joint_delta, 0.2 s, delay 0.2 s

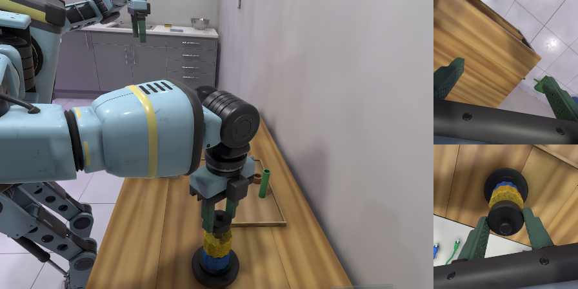R joints 100 93 -85 99 -90 86 -99, 363 -586 147, 1 0 -100, 97 24 1, 47. L joints 117 38 -65 112 -72 115 -101, 397 172 356, 0 0 -100, 0 100 0, 110. Torso joints 464. Base. Camera 174 -893 518, 42 76 -50, 89 -45 7

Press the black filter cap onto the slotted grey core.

R494499495499499489500490 B500500500
